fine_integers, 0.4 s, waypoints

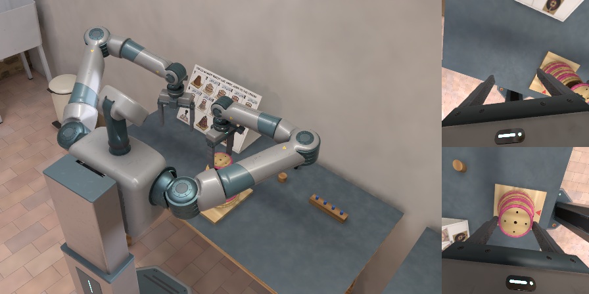R 451 -133 215, 0 0 -100, -99 15 0, 97. L 484 114 248, 0 0 -100, 36 -93 0, 120. Base. Camera -625 -791 1410, 64 39 -67, 55 -83 4
45052,-13291,21523,20460,-23835,25,9677,48443,11440,24824,-30870,-5792,53,11952,0,0,0

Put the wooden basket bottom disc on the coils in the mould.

44725,-13164,21195,20439,-23861,-27,8678,48435,11430,24845,-30874,-5790,33,11952,-2,3,2
